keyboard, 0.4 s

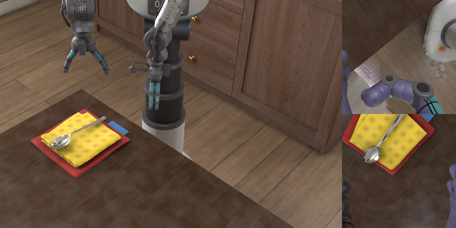R -184 708 1012, 0 100 0, 100 0 4, 83, tips 0 -50 96, 8 49 97, -8 49 97. L -21 842 1082, -6 98 -18, -7 18 98, 23, tips 0 -15 64, 8 -49 97, -8 -49 97. Camera 1713, 2 64 77, 100 -3 0

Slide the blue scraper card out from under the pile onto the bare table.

L> a40 f45 w26 k4 e28 l1 x1
